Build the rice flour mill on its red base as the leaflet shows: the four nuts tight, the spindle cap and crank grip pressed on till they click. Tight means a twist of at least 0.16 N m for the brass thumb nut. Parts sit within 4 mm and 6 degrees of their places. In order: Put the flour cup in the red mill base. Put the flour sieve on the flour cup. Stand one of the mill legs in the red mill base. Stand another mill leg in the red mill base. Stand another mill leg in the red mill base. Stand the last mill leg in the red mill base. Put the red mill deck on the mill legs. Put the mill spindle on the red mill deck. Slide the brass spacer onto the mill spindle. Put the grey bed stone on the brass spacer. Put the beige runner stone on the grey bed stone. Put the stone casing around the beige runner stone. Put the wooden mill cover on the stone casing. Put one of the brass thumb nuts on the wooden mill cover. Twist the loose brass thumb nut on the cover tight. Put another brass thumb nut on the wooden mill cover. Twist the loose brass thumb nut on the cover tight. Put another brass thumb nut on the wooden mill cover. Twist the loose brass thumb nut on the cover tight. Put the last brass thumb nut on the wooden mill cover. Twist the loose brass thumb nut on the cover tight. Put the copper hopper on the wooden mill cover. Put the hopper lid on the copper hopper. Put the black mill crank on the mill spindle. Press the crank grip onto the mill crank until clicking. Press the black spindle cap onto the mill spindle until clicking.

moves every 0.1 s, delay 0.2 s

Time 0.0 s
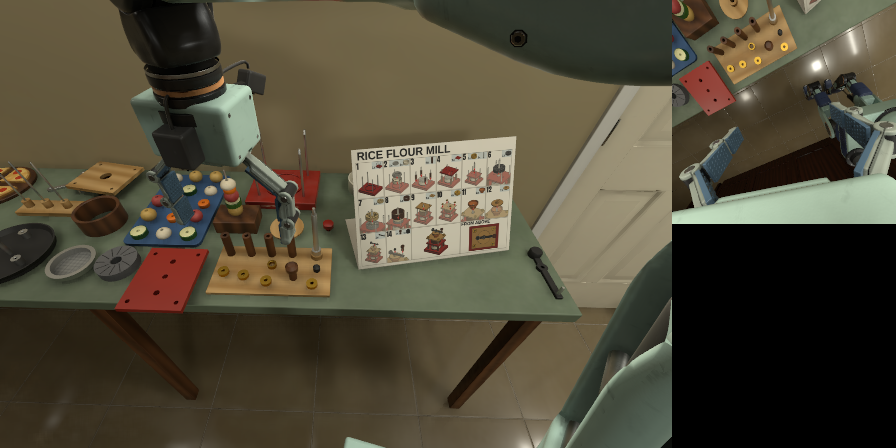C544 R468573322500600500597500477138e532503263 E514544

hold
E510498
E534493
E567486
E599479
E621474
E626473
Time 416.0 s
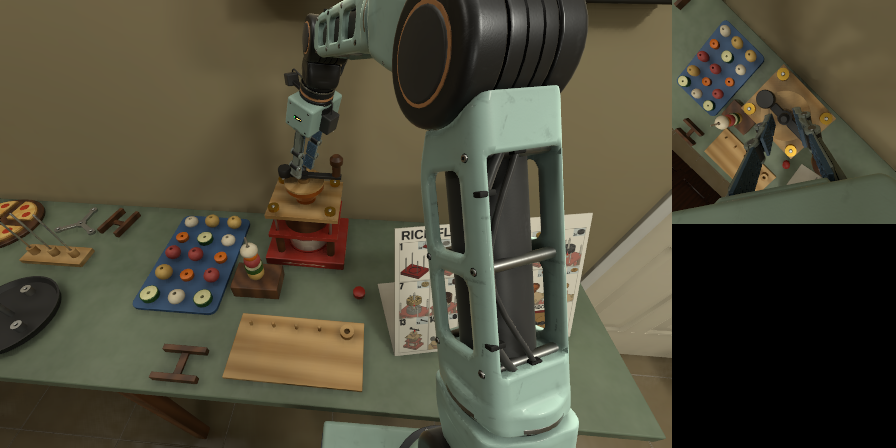C546 R483604398478596516558500582034e526518306 E504546

R501469483500500500534
R502468471
R502470464500500500526
R502477468
R501485478499500500500
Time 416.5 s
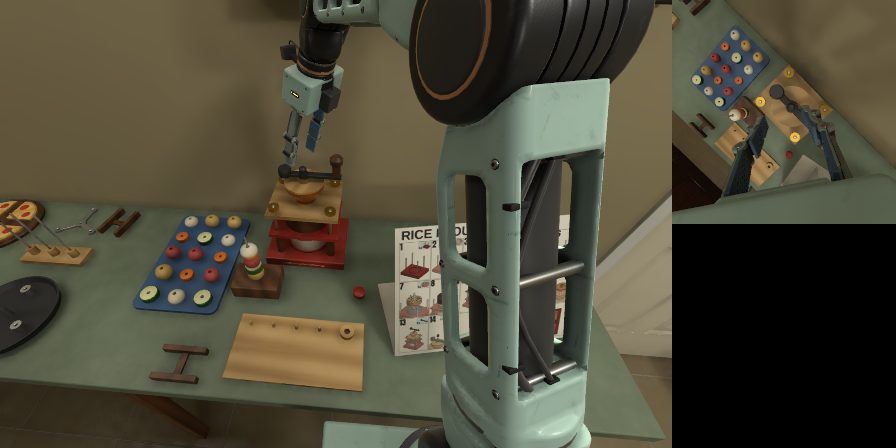C546 R484588391478596516558500582066e527512297 E504546

R500494490
hold
R500500500
hold
hold
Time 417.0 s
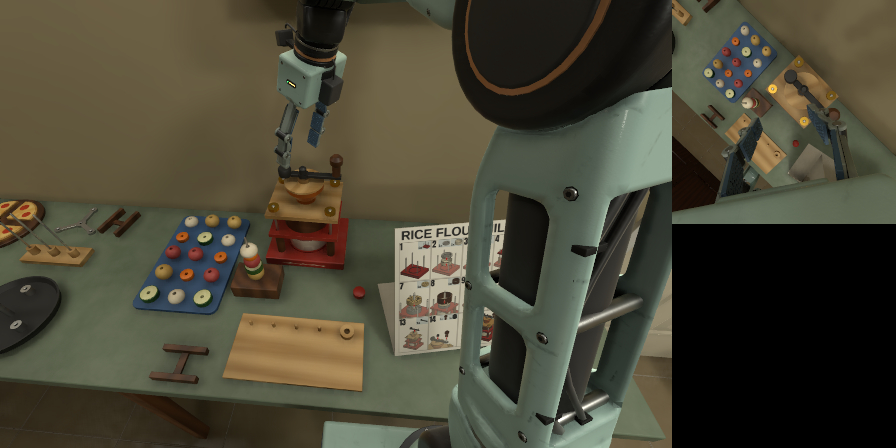C546 R484581380478596516558500581080e529507287 E504546

hold
hold
hold
hold
hold
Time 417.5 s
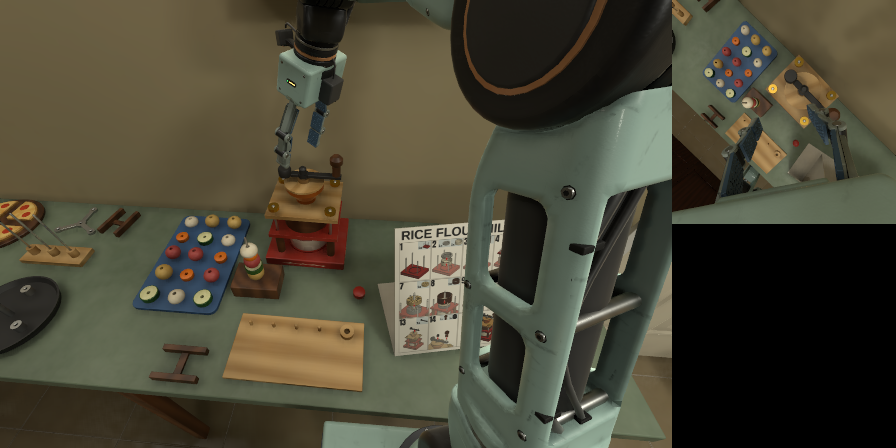C546 R484581380478596516558500582080e529507288 E504546

hold
hold
hold
hold
hold
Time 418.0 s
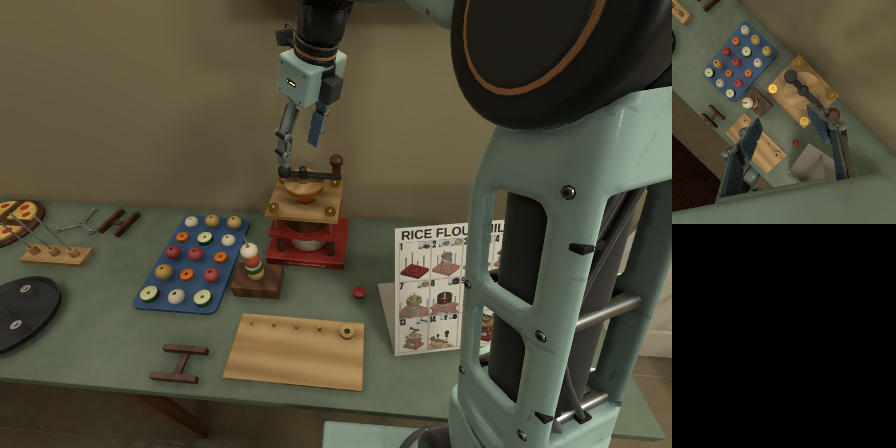C546 R484581380478596516558500582080e529507288 E504546

done
